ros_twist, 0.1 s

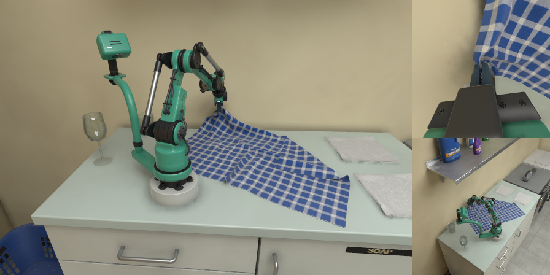R 401 235 113, 35 35 -87, -61 -62 -49, 3. Camera -315 -536 484, 57 69 -44, 77 -64 -2

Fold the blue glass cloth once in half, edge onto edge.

twist: {linear: {x: -0.014, y: -0.027, z: -0.080}, angular: {x: -0.48, y: 0.16, z: 0.36}}
gripper: {position: 0.005}
